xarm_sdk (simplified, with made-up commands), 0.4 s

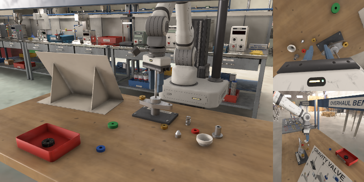R 549 60 167, 0 0 -100, -43 -90 0, 37. Base. Camera 1275 421 420, -81 -50 -31, -52 85 -1
arm.set_servo_cartesian([549.0, 60.5, 167.2, -179.8, -0.2, -25.5])
arm.set_gripper_position(288)
base.move(0.0, 0.0, 0.0)

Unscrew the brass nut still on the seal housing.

arm.set_servo_cartesian([544.0, 27.8, 177.5, -179.8, 0.1, -9.4])
base.move(0.2, 0.0, 0.0)
